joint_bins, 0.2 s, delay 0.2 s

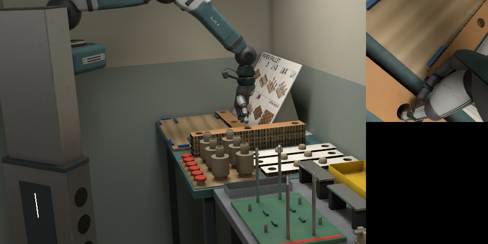R joints 50 74 64 42 -91, 407 -469 71, -47 -38 -80, 60 52 -60, 13, tips 22 11 127, 20 37 110, 5 40 64. Torso joints 868. Base. Camera -1253 -1202 563, 83 49 -25, 50 -87 -6

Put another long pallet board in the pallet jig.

128 134 123 127 128 34 128 128 128 128 128 128 128 128 128 128 128 128 128
